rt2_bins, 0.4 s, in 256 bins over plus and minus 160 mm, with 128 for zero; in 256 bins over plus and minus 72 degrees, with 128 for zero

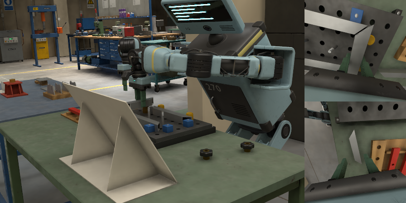R 410 -342 128, 0 0 -100, 98 19 0, 51. L 491 -117 95, 0 0 -100, 0 -100 0, 30. Base. Camera 1335 1242 465, -54 -81 -22, -83 56 -5

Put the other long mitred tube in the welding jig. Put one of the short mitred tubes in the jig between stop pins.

0 128 128 128 128 128 128 136 128 128 123 128 128 129 255 128 128 128
